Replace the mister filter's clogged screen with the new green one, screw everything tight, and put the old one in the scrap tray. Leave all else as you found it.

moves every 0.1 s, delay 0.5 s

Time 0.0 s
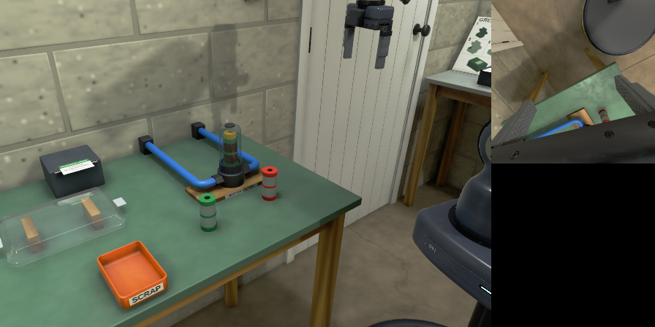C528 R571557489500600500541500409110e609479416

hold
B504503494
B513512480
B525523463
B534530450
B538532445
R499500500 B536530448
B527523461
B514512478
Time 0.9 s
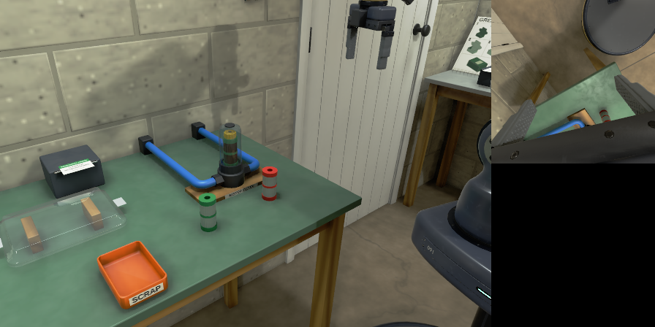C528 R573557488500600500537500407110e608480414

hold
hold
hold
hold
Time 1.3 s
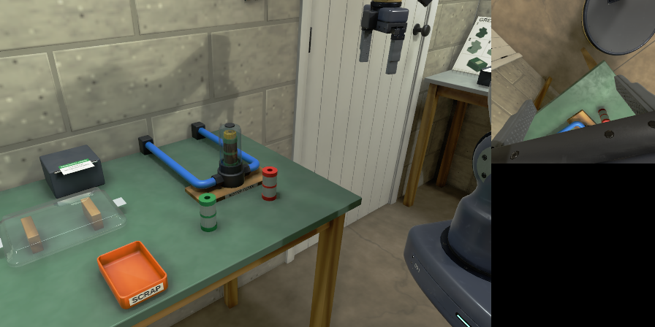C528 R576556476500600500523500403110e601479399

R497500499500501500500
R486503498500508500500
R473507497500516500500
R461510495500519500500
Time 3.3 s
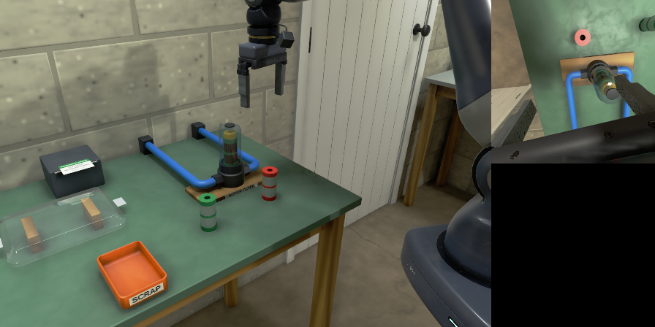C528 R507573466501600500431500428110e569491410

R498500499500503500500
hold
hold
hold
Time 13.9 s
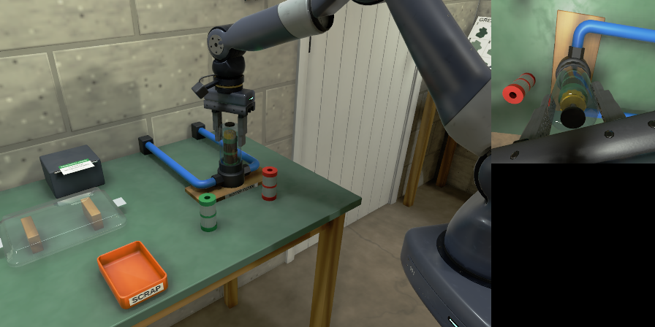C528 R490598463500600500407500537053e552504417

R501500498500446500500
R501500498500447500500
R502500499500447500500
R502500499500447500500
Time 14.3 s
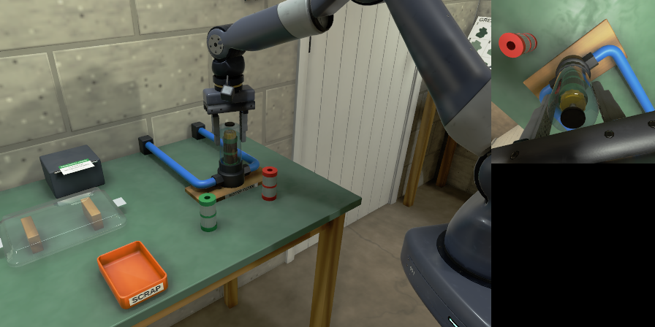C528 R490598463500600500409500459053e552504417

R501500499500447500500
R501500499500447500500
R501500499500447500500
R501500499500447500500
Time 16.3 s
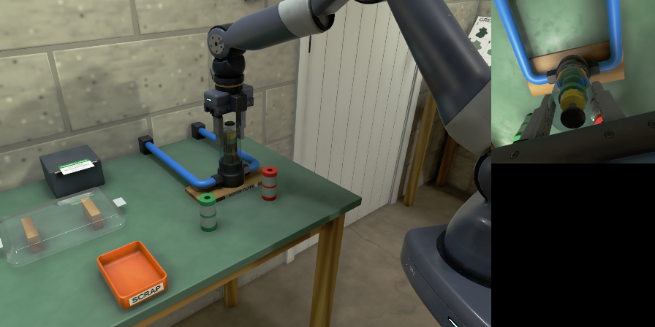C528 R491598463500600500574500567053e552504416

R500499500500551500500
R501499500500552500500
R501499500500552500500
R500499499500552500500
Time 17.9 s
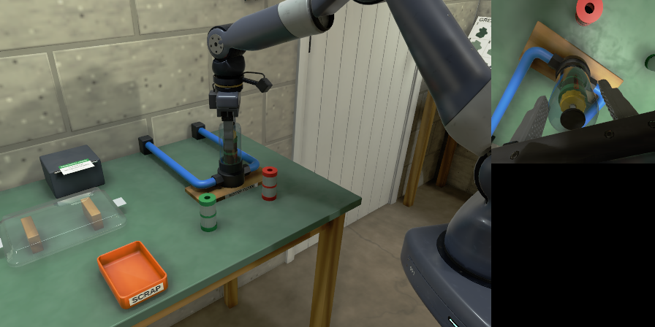C528 R491598463500600500488500401070e552504416

R500499500500553500500
R500500500500552500500
R500500499500552500500
R501500499500552500500
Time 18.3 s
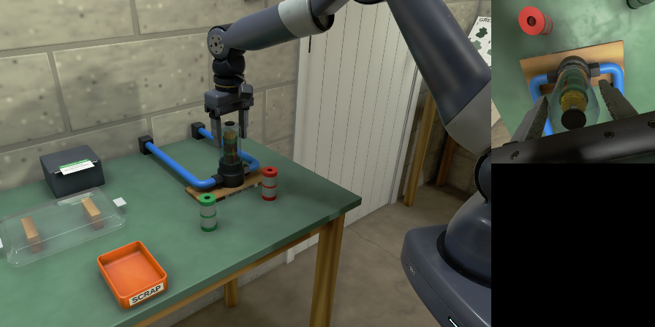C528 R491598463500600500422500438070e552504416

R501499499501552500500
R501499500501552500500
R500499500500551500500
R501500500500549501460
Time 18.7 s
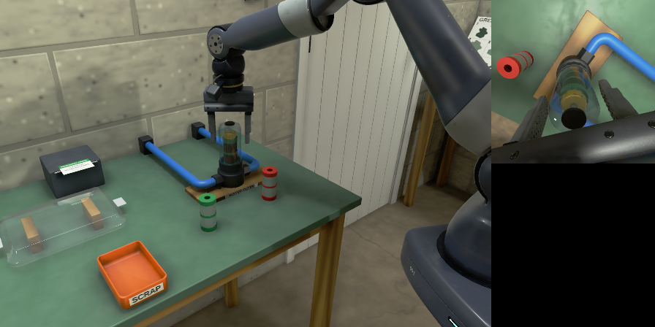C528 R491598463500600500401500513070e552504416

R501500500500535500460
R501499500500518500460
R500499500500507500460
R501499499500502500460
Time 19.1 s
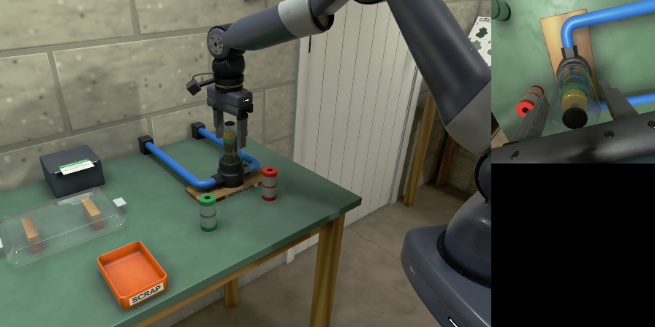C528 R491598463500600500438500579070e552504416

R501499499500500500490
R501499499500500500490
R501499499500500500490
hold
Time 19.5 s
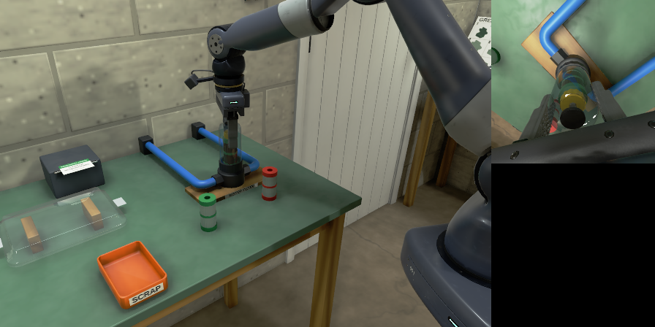C528 R491598463500600500478500598054e552504416

hold
R501499499500485500500
R501499499500468500500
R501499499500457500500
R501499499500450500500
R501499499500448500500
R501499498500448500500
R501499498500447500500
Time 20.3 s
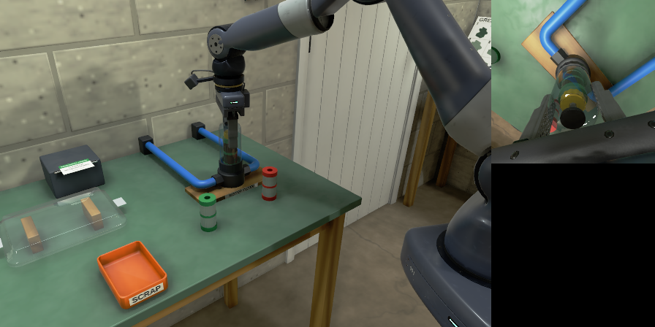C528 R491598463500600500470500596053e552504416

R501499498500446500500
R501499498500446500500
R501499498500447500500
R502499498500447500500
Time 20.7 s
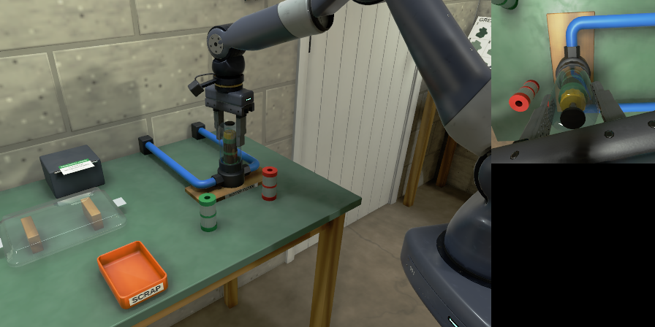C528 R491598463500600500416500554053e552504416

R502499498500447500500
R502499498500447500500
R502498498500447500500
R502498498500447500500
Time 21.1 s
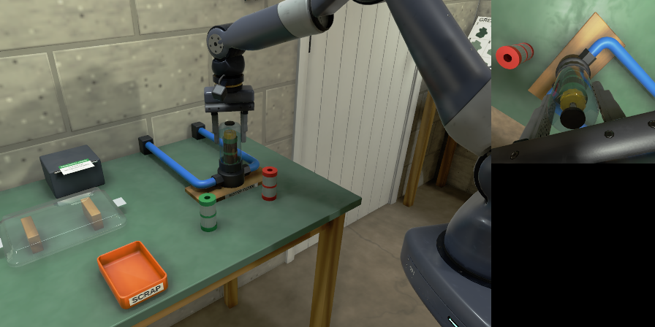C528 R490598463500600500402500478053e552504416

R502498498500447500500
R502499498500447500500
R503499498500447500500
R503499499500447500500
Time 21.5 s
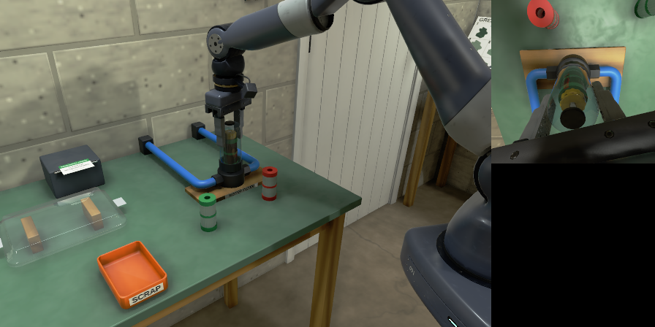C528 R490598463500600500447500415053e552504416

R503499499500446500500
R502499499500447500500
R502499499500447500500
R502499499500447500500
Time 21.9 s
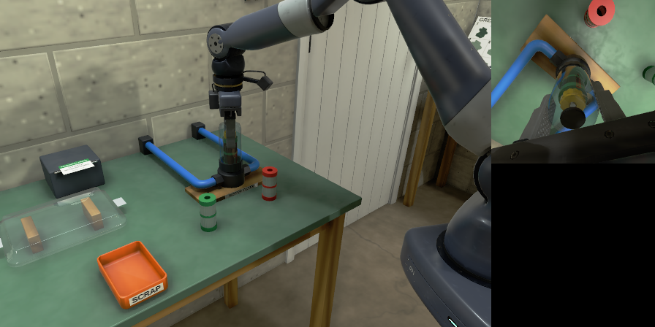C528 R490597463500600500523500403053e552504416

R502499499500447500500
R502499499500447500500
R502499499500448500500
R502499499500457500500
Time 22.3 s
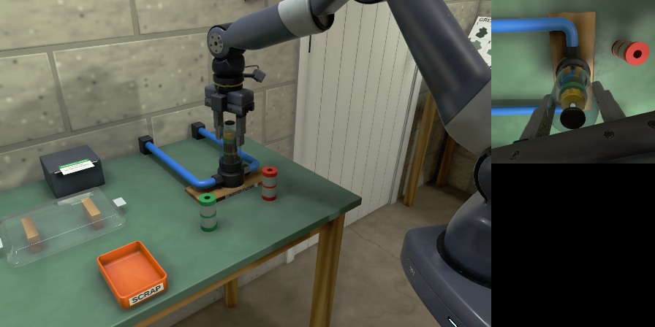C528 R490597463500600500585500448053e552504416

R501499499500468500500
R501499499500482500500
hold
hold
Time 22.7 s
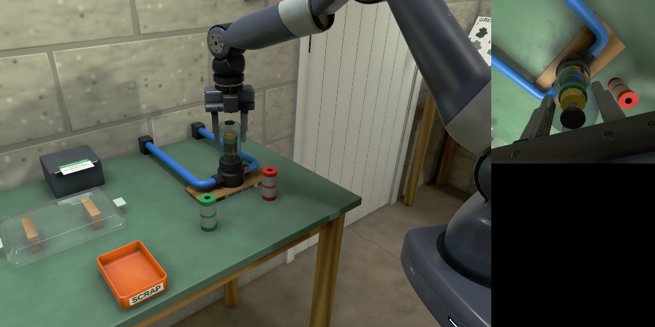C528 R491597463500600500597500524053e552504416

R501499499500503500517
R501499499500508500500
R501499499500525500500
R501499500500543500500
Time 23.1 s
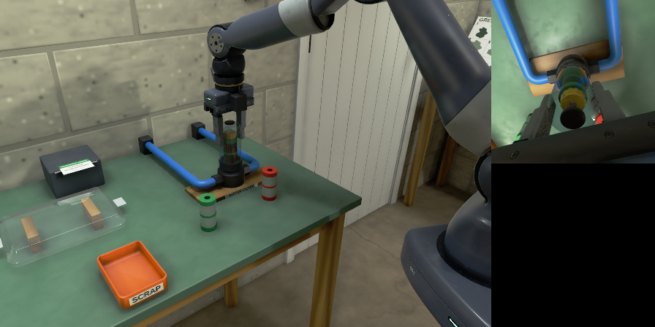C528 R491597463500600500575500566053e552504416

R501499500500551500500
R500499500500552500500
R500499500500552500500
R501499500500552500500
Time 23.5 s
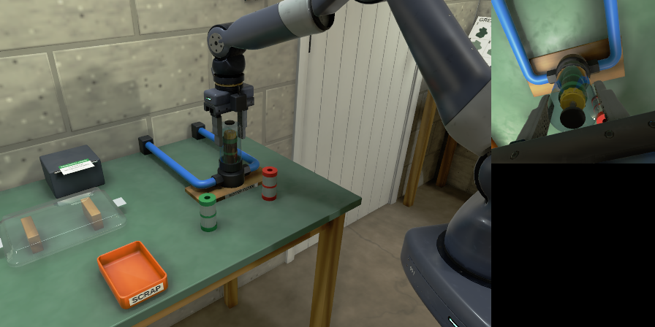C528 R491597463500600500578500563063e552504416

R501500500500552500500
R501500499500552500500
R501500499500552500500
R501499500500552500500
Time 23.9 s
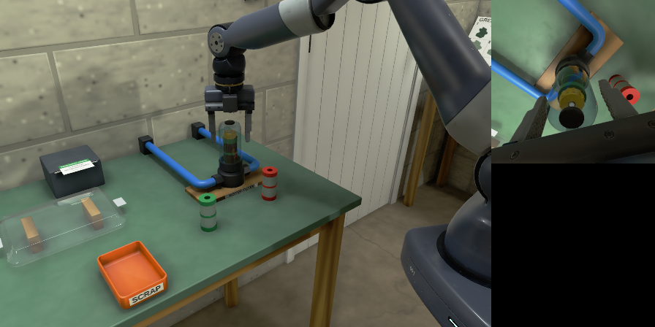C528 R491597463500600500600500498070e552504416

R500499500500553500500
R500499499500553500500
R500500499500552500500
R501500500500552500500
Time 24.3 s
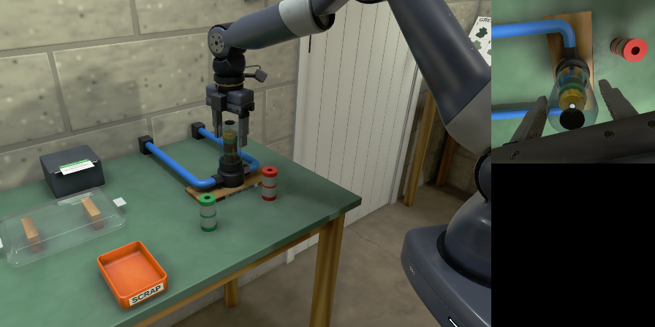C528 R491597463500600500569500427070e552504416

R501500500500552500500
R501499499500552500500
R501499499500552500500
R500499500500552500500
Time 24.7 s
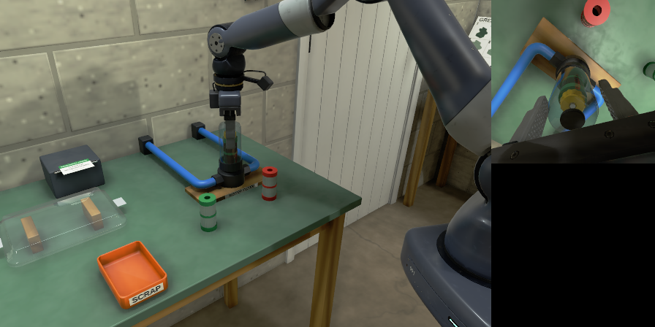C528 R491597463500600500497500400070e552504416

R500499500500552500500
R501500499500552501500
R501500499500552501500
R501499500500552500500
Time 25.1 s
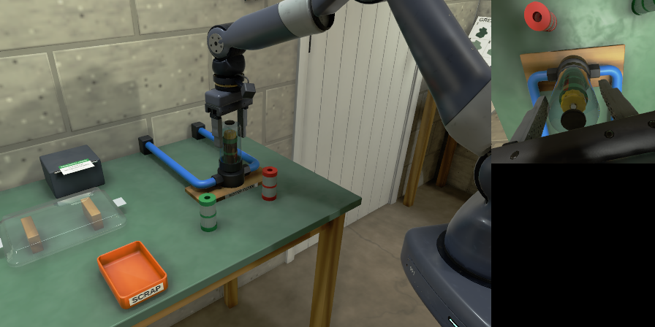C528 R491597463500600500427500431070e552504416

R500499500500552500500
R501499499500552500500
R501499499500552500500
R501499499500549500460
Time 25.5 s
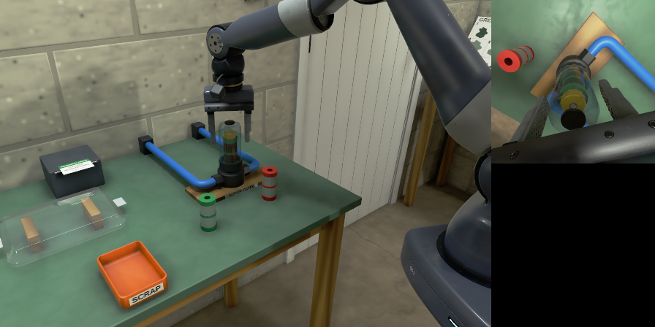C528 R491597463500600500400500502070e552504416

R501500500500535500460
R501499500500518500460
R500499500500507500460
R501499499500502500490
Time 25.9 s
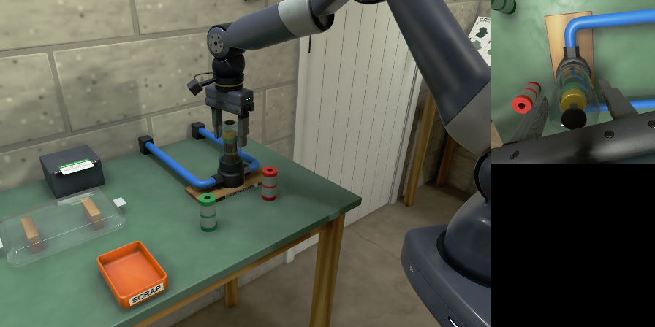C528 R491597463500600500431500573070e552504416

R501499499500500500490
R501499499500500500490
hold
hold
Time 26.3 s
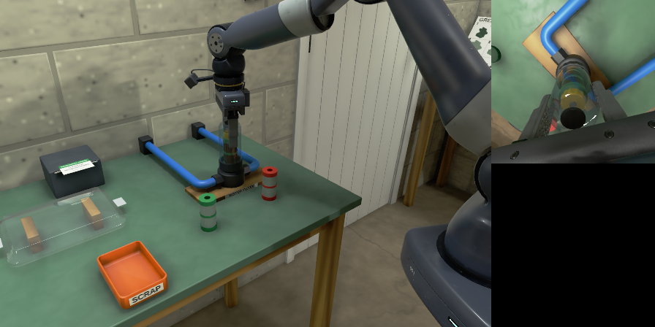C528 R491597463500600500477500597054e552504416

R501499499500484500500
R501499499500468500500
R501498499500457500500
R501498499500450500500
R501498498500447500500
R501498498500447500500
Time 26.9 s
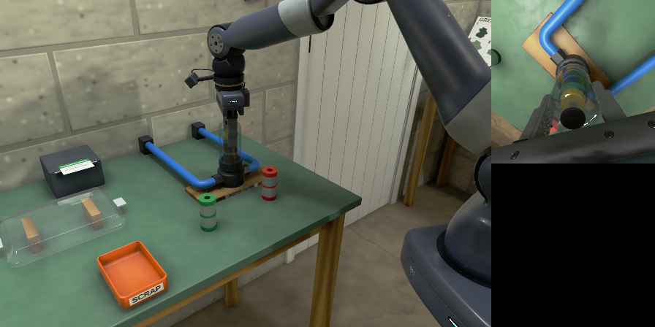C528 R491597463500600500476500597054e552504416

R501497498500447500500
R501497498500446500500
R501497498500447500500
R501497498500446500500
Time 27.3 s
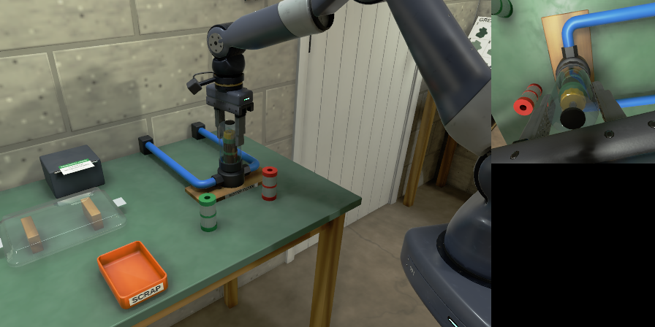C528 R491597463500600500421500562054e552504416

R501497498500447500500
R502497498500447500500
R501497498500446500500
R501497498500447500500
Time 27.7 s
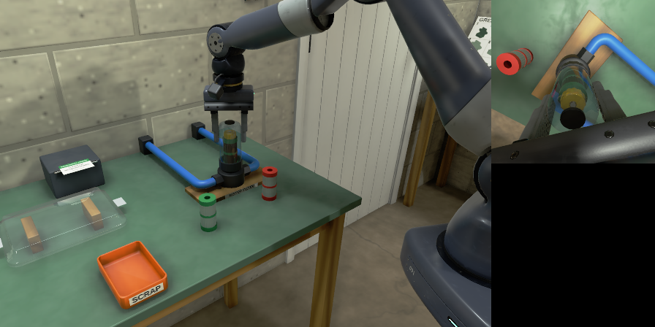C528 R490597463500600500401500488054e552504416

R502497498500447500500
R502497499500446500500
R502496499500446500500
R502496499500447500500
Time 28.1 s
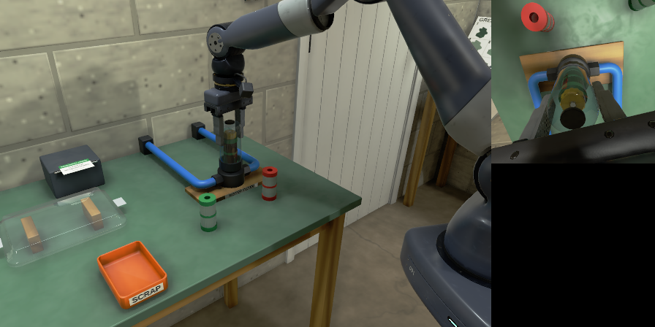C528 R490597463500600500439500421054e552504416

R502496499500448500500
R502496499500447500500
R502496500500447500500
R502496500500447500500
